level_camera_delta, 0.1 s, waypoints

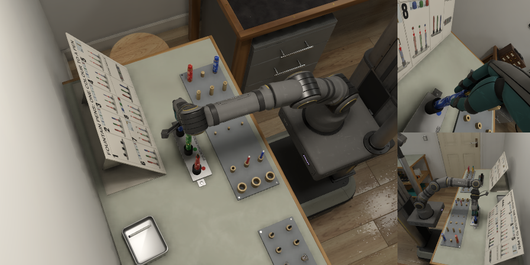R -20 1183 608, 0 100 1, -25 -1 97, 7, tips 13 28 105, 18 49 106, 3 47 106. Base. Camera 2148, 3 90 43, 100 -3 0

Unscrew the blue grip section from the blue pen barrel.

R500501499499499501493t500506499i499494499m500499499 B500501500
